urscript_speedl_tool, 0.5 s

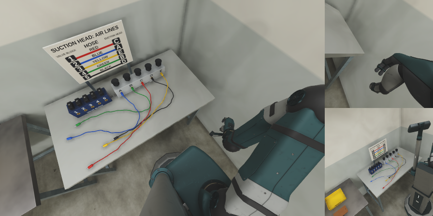R 392 781 225, 11 98 18, 50 -21 84, 34, tips 15 22 124, 24 72 126, 6 71 125. Base. Head 53 66. Camera 924, 0 91 41, 100 0 0

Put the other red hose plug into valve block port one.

speedl(in_tool([0.004, 0.000, 0.000, 0.00, 0.00, 0.00]), a=5)
rq_move(163)
set_thumb([0.000, 0.000, 0.000])
set_index([0.000, 0.000, 0.000])
set_middle([0.000, 0.000, 0.000])
set_base([-0.087, 0.004, -0.176])
set_head([0.00, 0.00])
